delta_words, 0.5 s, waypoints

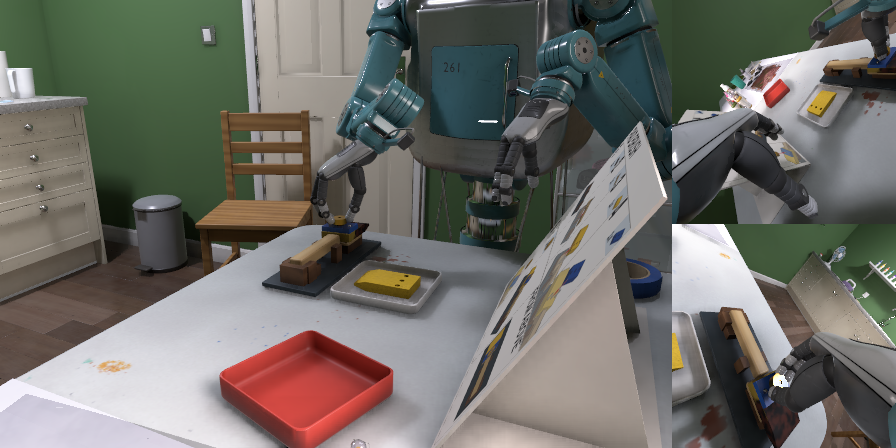R 3 282 939, 0 100 0, -100 0 -4, 18, tips 15 32 123, 21 65 125, 4 66 125. L 282 207 828, 0 100 0, 68 0 73, 96, tips 15 12 123, 21 -106 124, 4 -106 125. Base. Camera 1098, -1 30 95, 100 2 0

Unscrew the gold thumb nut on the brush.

R right 3 down 1 ccw 6 close 15t502518494i500486495m500493498 L right 0
